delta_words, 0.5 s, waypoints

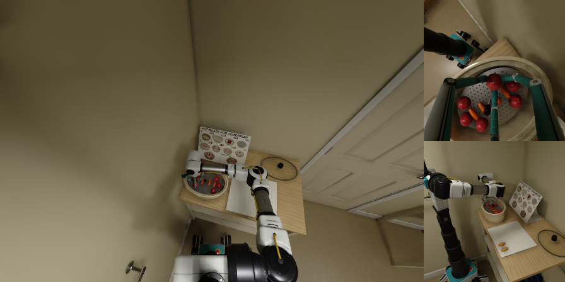R -121 1070 427, -5 99 -15, -11 15 98, 34, tips 0 -23 198, 21 12 199, -20 12 199. Base. Camera 1194, 0 79 61, 100 0 0

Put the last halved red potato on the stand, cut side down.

R left 3 down 33 away 1 tipaway 0 close 15t500505500i492495498m508495498 B500500500
